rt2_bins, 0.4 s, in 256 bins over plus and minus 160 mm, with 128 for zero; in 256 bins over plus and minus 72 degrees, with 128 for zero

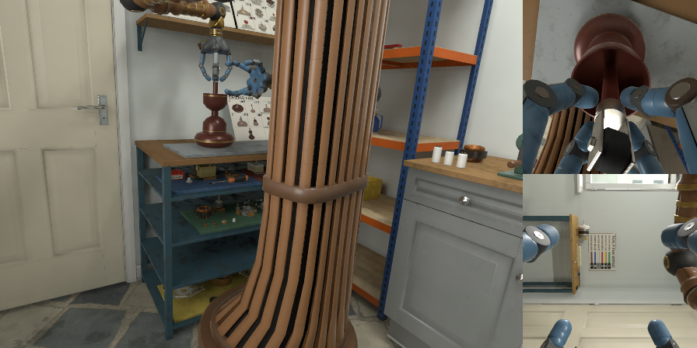R 395 -109 1188, 0 100 0, 70 0 71, 140, tips 0 -80 179, 80 0 179, 0 80 179, -80 0 179. L 590 -149 1192, 0 0 -100, 77 -64 0, 38, tips 0 29 178, 29 0 178, 0 -29 178, -29 0 178. Base. Camera -639 834 1123, 66 -71 -24, -73 -69 6

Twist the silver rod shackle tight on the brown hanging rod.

0 128 128 128 128 128 128 72 128 128 128 128 128 128 128 128 128 128 128 128 128 128 127 128 128 202 205 128 128 128 128 128 128 128 128 128 128 128 128 128 128 128
